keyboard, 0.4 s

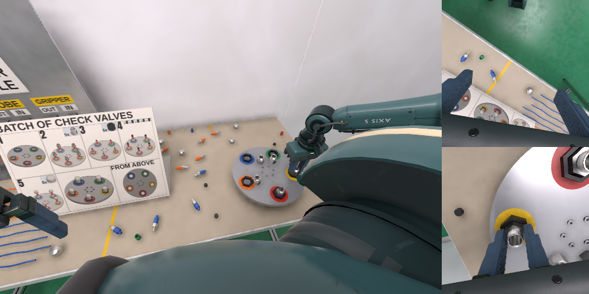R 260 465 361, 0 100 0, -98 0 -20, 24. L -295 267 59, 0 100 0, -83 0 -56, 110. Base. Head -34 45. Camera 533, 0 70 71, 100 0 0

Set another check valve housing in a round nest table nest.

R> f2 x6
